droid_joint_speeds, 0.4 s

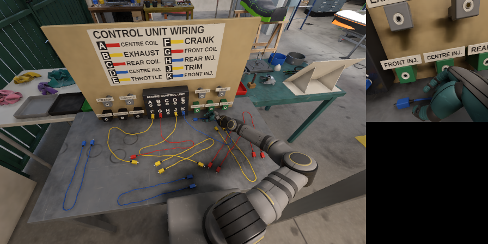R joints 74 89 69 94 -56 7 31, 607 -70 39, 32 75 -58, 92 -39 0, 18, tips 13 18 104, 13 61 105, 6 37 62. Torso joints 587. Base. Head -8 49. Camera 17 147 706, 65 -9 -75, -14 -99 0

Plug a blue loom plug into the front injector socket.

[-0.04, 0.14, 0.10, -0.10, -0.02, 0.14, -0.12, 0.78, 0.000, 0.000, 0.000, 0.000, 0.000, 0.000, 0.000, 0.000, 0.000, 0.000, 0.000, 0.000, 0.000, 0.00, 0.00]
